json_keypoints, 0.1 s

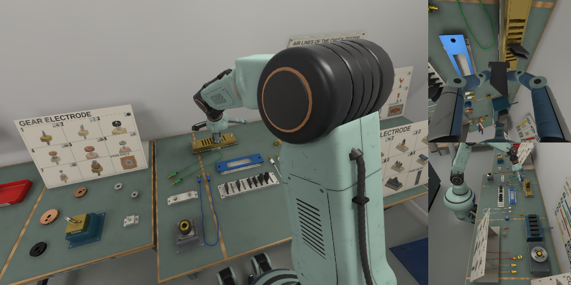R 546 -15 155, 27 -29 -92, 79 -48 38, 91, tips 0 -26 146, 20 10 147, -98 57 127. Base. Camera 51 185 650, 66 -22 -72, -32 -95 0
{"arm": {"points": [513.6, 20.0, 265.0, 502.0, 11.9, 133.4, 589.8, -41.9, 176.2], "thumb": [0.0, -25.6, 146.5], "index": [20.0, 10.5, 146.5], "middle": [-97.9, 56.5, 126.6]}, "base": [0.0, 0.0, 0.000]}

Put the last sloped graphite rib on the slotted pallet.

{"arm": {"points": [553.7, 25.5, 266.4, 540.4, 14.0, 138.3, 618.3, -32.5, 170.6], "thumb": [0.0, -21.7, 145.3], "index": [16.1, 6.5, 144.8]}, "base": [-0.2, -0.1, 0.000]}
